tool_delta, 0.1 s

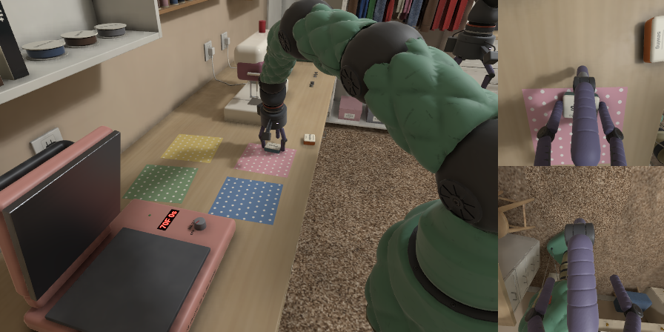R 588 319 867, 0 100 0, 88 0 47, 102. L 85 533 940, 8 97 23, 98 -12 16, 63. Camera 553, 0 56 83, 100 0 0

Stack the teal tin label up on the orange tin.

R500500500500500500500 L501501495500500500490
